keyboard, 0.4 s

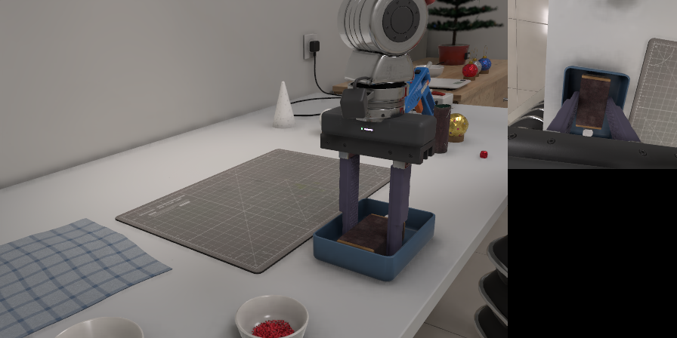R 140 294 560, -1 100 0, -78 0 63, 50. Camera 314, -2 32 95, 100 5 0

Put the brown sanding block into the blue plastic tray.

> f1 z13
